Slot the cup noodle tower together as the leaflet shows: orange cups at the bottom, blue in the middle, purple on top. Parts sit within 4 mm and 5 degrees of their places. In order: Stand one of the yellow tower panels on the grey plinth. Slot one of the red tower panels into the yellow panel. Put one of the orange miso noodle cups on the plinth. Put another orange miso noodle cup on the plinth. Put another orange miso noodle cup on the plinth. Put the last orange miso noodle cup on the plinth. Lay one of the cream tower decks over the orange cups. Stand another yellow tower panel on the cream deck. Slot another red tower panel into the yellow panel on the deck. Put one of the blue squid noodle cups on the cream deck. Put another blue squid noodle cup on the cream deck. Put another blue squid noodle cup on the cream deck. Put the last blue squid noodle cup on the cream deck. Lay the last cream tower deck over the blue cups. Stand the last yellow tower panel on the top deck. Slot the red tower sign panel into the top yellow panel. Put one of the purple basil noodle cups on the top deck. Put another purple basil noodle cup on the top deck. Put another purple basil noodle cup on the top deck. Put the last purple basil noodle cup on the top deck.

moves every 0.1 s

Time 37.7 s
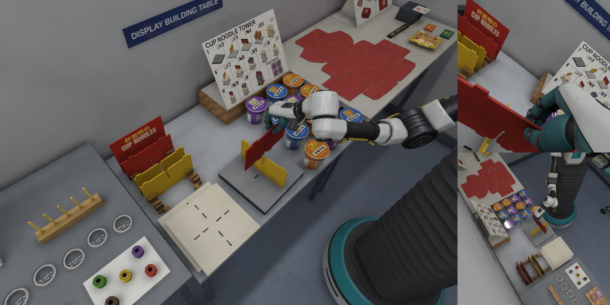C553 R537679404487599505429487569000t515540624i524554625m506554625r490543556l478542551e638656385

R499524499
R500525499
R501526499
R501522499
R501516499
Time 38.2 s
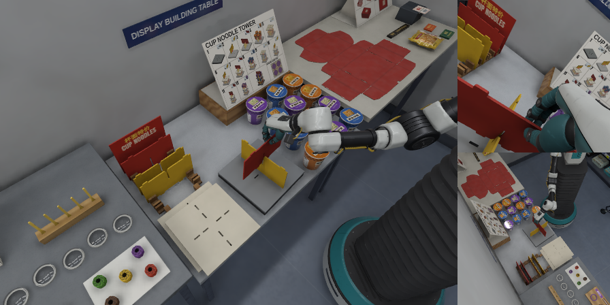C553 R537692403487599505429487569000t515540624i524554625m506554625r490543556l478542551e641658385

R502508499
hold
hold
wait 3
R502500500499500500500
R503501501498500501500
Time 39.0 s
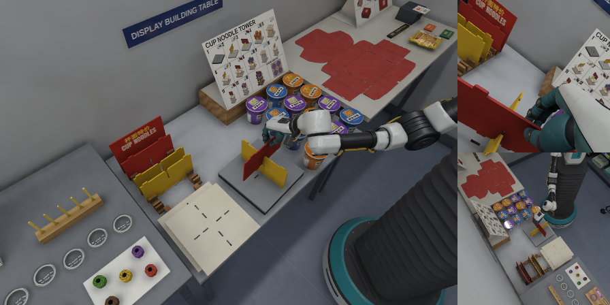C553 R537695403487599504429487569000t515540624i524554625m506554625r490543556l478542551e642659385

R503503501
R502504500
R501504499
R501503499
R502503500
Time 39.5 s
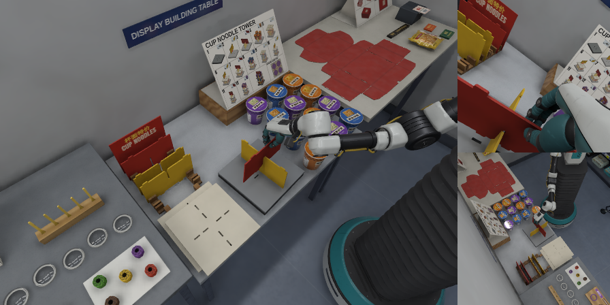C553 R538698404486599503429488569000t515540624i524554625m506554625r490543556l478542551e643659386

R502504500
R502504500
R501503500
R501503499
R501503499
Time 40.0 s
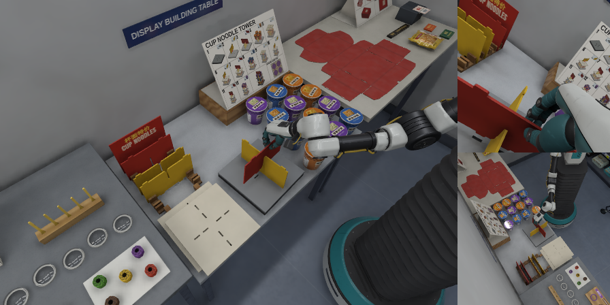C553 R538701404486599503429488569000t515540624i524554625m506554625r490543556l478542551e643660386

R501504499
R501504500
R501503499
R501503499
R501504499
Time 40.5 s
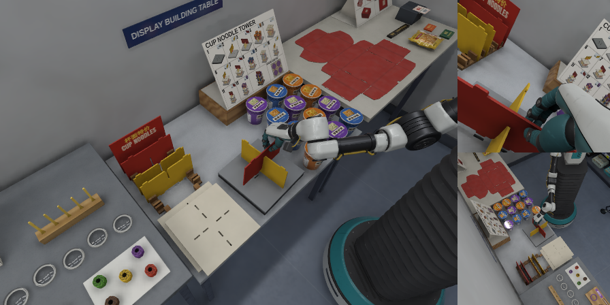C553 R538704404486599503429488569000t515540624i524554625m506554625r490543556l478542551e643660386

R501504500
R501503500
R502503500
R502504499
R501504499
